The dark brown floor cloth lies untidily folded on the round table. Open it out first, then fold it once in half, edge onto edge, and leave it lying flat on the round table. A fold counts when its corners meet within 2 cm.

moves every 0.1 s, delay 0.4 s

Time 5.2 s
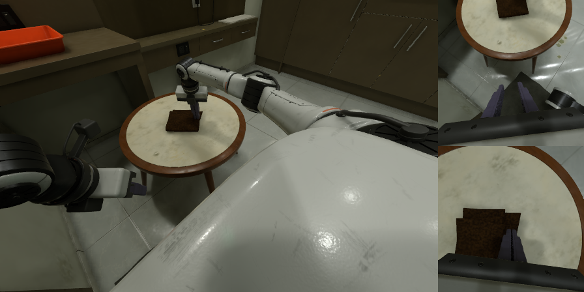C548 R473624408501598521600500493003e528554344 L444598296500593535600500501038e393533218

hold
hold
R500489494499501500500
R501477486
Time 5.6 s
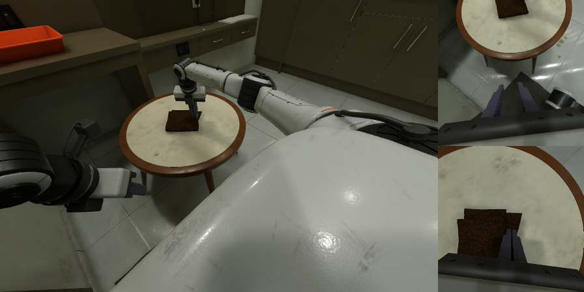C548 R471623409502598521600500493003e525554344 L444598296500593536600500501038e393533218

R501469478498502501500e521490507
R500467470497503501500
R499468463496504501500
R498473458495504501500
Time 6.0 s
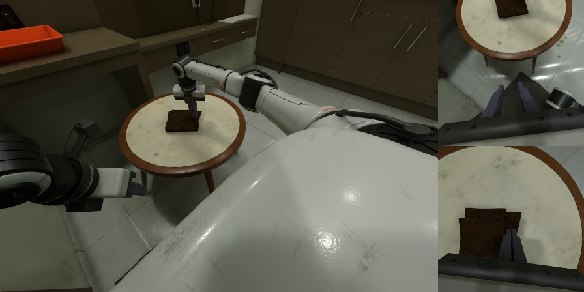C548 R471620407502598521600500492003e526554344 L444598296500594535600500501038e393533218

R497480454494505501500
R495488452494506500500
R492497450494506500500
R490505450494506501500e499507499
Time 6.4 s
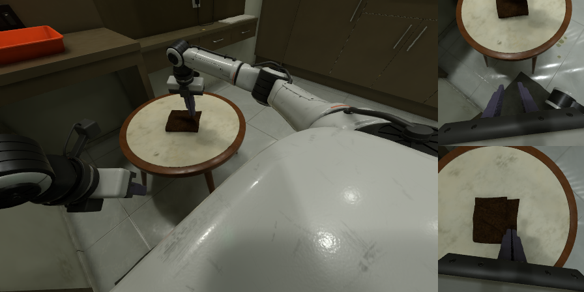C548 R471607393501598517599501488003e535551346 L444598296500593535600500501038e393533218

R490511451494506501500e498509498
R489515454494506501500e495511497
R489521460495505500500
R490527467496504500500
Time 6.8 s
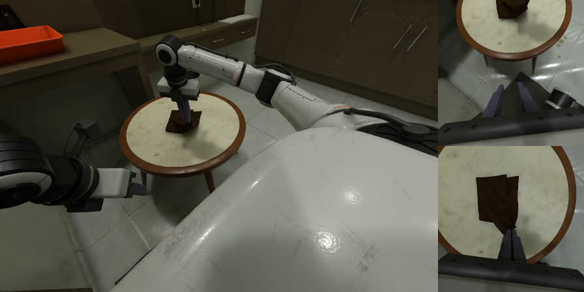C548 R468603372501599510598501480003e538552346 L444598296500593535600500501038e393533218

R491529472497503501500
R492528476498502501500
R494524483
R496520490499501500500
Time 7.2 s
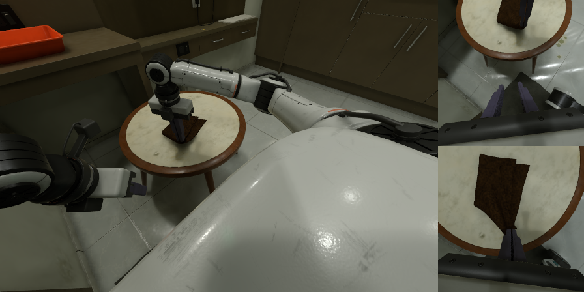C548 R463610354501600503596500472003e537556345 L444598296500593535600500501038e393533218

R498511495
R500504499
hold
R501502500
